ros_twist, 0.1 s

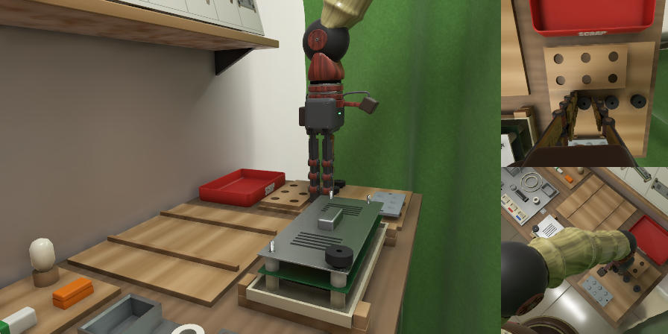R 450 -386 851, -1 1 -100, -62 -79 0, 29. Camera 705 248 1056, -16 -96 -22, -98 18 -3

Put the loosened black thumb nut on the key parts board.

twist: {linear: {x: 0.000, y: 0.000, z: 0.000}, angular: {x: 0.00, y: 0.00, z: 0.00}}
gripper: {position: 0.038}
